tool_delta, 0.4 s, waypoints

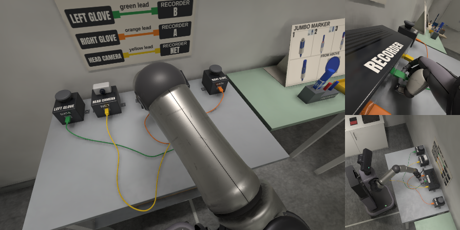R -27 534 538, -13 87 48, 96 0 26, 5, tips 12 27 90, 15 50 92, 5 38 52, -8 36 47. Base. Head -26 50. Camera 570, 0 76 65, 100 0 0

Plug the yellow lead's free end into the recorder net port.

R507497502500500501495t505519489i505480486m500500500r500500500 B500500500
